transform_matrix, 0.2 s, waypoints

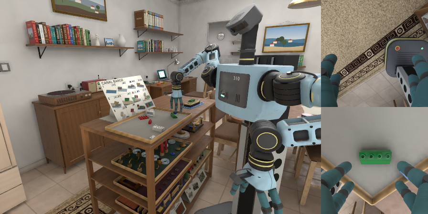R 197 -442 66, 1 0 -100, -6 -100 0, 70, tips 19 -43 131, 19 43 131, -19 43 131, -19 -43 131. L 282 344 -1, 0 0 -100, 0 -100 0, 112, tips 19 66 131, 19 -66 131, -19 -66 131, -19 66 131. Base. Camera 663 667 421, -29 -92 -27, -95 31 -2
right matrix: 0.998 -0.063 0.005 0.197 -0.063 -0.998 0.002 -0.442 0.005 -0.002 -1.000 0.066; gripper: 0.070; thumb: 0.019 -0.043 0.131; index: 0.019 0.043 0.131; middle: -0.019 0.043 0.131; ring: -0.019 -0.043 0.131
left matrix: 1.000 0.001 0.000 0.282 0.001 -1.000 0.002 0.344 0.000 -0.002 -1.000 -0.001; gripper: 0.112; thumb: 0.019 0.066 0.131; index: 0.019 -0.066 0.131; middle: -0.019 -0.066 0.131; ring: -0.019 0.066 0.131
base: 0.000 0.000 0.000

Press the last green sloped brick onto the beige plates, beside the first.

right matrix: 0.998 -0.055 0.005 0.198 -0.055 -0.998 -0.006 -0.442 0.005 0.005 -1.000 0.058; gripper: 0.071; thumb: 0.019 -0.044 0.131; middle: -0.019 0.044 0.131
left matrix: 1.000 0.001 0.000 0.282 0.001 -1.000 0.002 0.343 0.000 -0.002 -1.000 -0.001
